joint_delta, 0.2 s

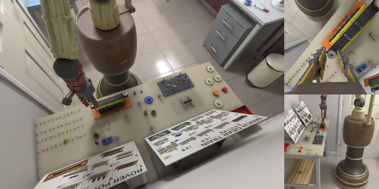R joints 39 12 38 98 0 32 -160, 422 -314 105, 0 0 -100, 86 52 0, 31. Torso joints 250. Base. Camera 812 -298 774, -38 29 -88, 57 82 2

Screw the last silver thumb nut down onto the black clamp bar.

R501501500500500500434500 B500500500
